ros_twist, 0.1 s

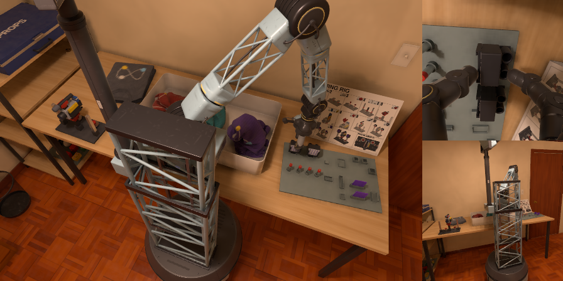R 425 -415 100, 4 0 -100, 99 14 4, 40, tips 0 -33 176, 30 125 157, 0 31 178, -30 124 157. Base. Camera -507 -310 1181, 57 22 -79, 36 -93 0

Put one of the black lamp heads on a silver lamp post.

twist: {linear: {x: 0.003, y: -0.002, z: -0.027}, angular: {x: 0.00, y: 0.00, z: 0.00}}
gripper: {position: 0.040}
thumb: {thumb_x: 0.000, thumb_y: 0.000, thumb_z: 0.000}
index: {index_x: 0.000, index_y: 0.000, index_z: 0.000}
middle: {middle_x: 0.000, middle_y: 0.000, middle_z: 0.000}
ring: {ring_x: 0.000, ring_y: 0.000, ring_z: 0.000}
cmd_vel: {linear: {x: 0.000, y: 0.000}, angular: {z: 0.00}}
